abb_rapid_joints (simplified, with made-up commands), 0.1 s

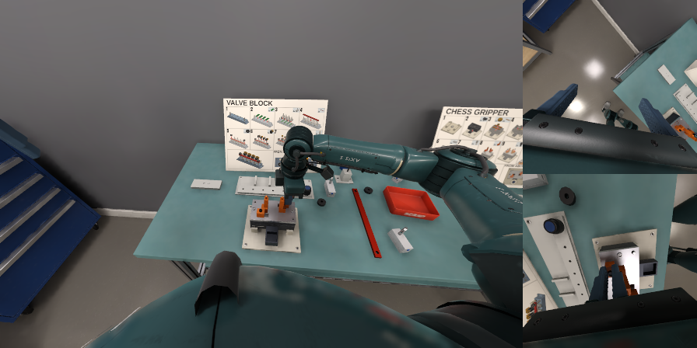R joints 69 42 -78 110 -106 93 -14, 417 -153 961, 0 0 -100, -99 17 0, 9. L joints -3 118 16 111 -70 81 -133, 403 400 1209, 24 8 -97, 34 -94 0, 110. Torso joints 467. Base. Head -10 45. Camera 109 -14 1397, 70 -12 -71, -17 -98 0
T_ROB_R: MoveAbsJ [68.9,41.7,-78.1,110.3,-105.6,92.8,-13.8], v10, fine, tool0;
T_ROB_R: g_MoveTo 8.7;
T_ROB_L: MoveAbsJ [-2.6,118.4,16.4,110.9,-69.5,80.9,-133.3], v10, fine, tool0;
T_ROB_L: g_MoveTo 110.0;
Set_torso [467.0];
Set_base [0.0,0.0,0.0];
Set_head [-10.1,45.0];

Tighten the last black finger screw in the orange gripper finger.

T_ROB_R: MoveAbsJ [69.3,41.7,-78.6,109.8,-105.5,92.4,-20.1], v20, fine, tool0;
T_ROB_R: g_MoveTo 23.7;
T_ROB_L: MoveAbsJ [-2.7,118.4,16.5,110.8,-69.5,80.8,-133.4], v10, fine, tool0;
